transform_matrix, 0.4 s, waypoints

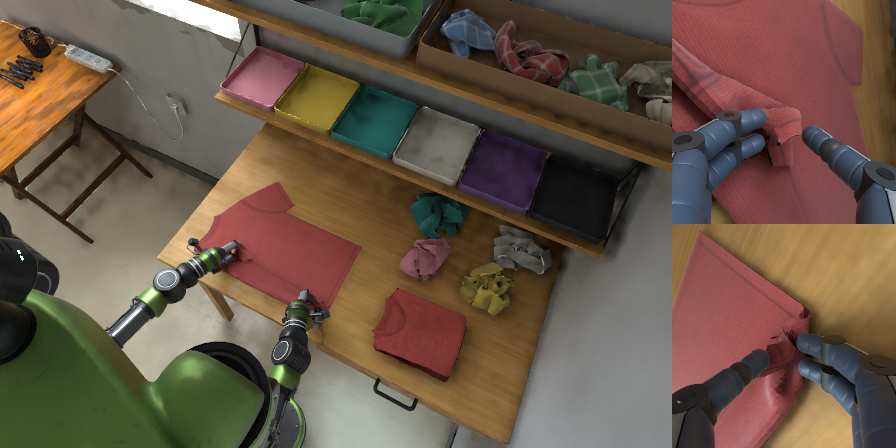R 437 -139 799, 62 0 -79, -62 -61 -49, 22, tips 0 -20 146, 12 19 146, -12 19 147. L 469 169 814, 71 -1 -71, 63 -46 63, 29, tips 0 24 146, 12 -23 147, -12 -23 147. Base. Camera 79 -384 2017, 45 22 -86, 46 -89 1
right matrix: 0.480 -0.624 0.616 0.437 -0.792 -0.610 0.000 -0.139 0.376 -0.488 -0.787 0.799; gripper: 0.022; thumb: 0.000 -0.020 0.146; index: 0.012 0.019 0.146; middle: -0.012 0.019 0.147
left matrix: 0.325 0.627 0.708 0.469 0.890 -0.456 -0.005 0.169 0.319 0.632 -0.706 0.814; gripper: 0.029; thumb: 0.000 0.024 0.146; index: 0.012 -0.023 0.147; middle: -0.012 -0.023 0.147
base: 0.000 0.000 0.000

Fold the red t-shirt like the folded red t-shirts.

right matrix: 0.481 -0.624 0.616 0.437 -0.792 -0.610 0.000 -0.139 0.376 -0.488 -0.787 0.799; gripper: 0.007; thumb: 0.000 -0.012 0.146; index: 0.012 0.011 0.146; middle: -0.012 0.011 0.147
left matrix: 0.325 0.627 0.708 0.469 0.890 -0.456 -0.005 0.169 0.320 0.632 -0.706 0.813; gripper: 0.014; thumb: 0.000 0.015 0.146; index: 0.012 -0.015 0.147; middle: -0.012 -0.015 0.147
